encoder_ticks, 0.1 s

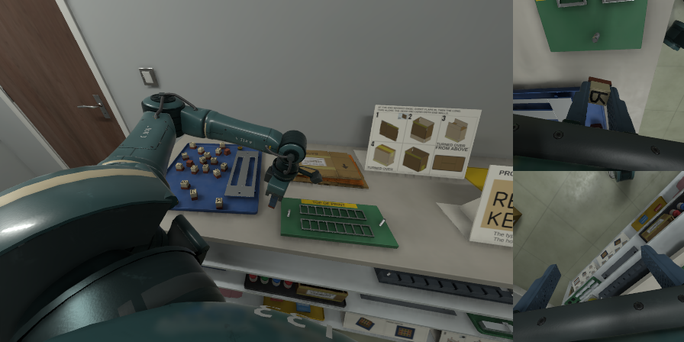R joints -4 110 27 126 -61 96 -137, 306 -329 1148, 0 0 -100, 0 100 0, 110. L joints 98 58 -106 118 -97 88 -11, 400 279 964, 1 18 -98, -94 -33 -8, 24. Torso joints 428. Base. Head 44 38. Camera 91 60 1369, 57 55 -61, 70 -72 0
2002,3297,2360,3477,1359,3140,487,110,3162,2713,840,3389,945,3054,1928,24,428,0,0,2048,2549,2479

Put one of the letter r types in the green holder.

2002,3296,2360,3477,1359,3140,487,110,3140,2565,865,3305,968,3072,2073,11,428,0,0,2048,2547,2479
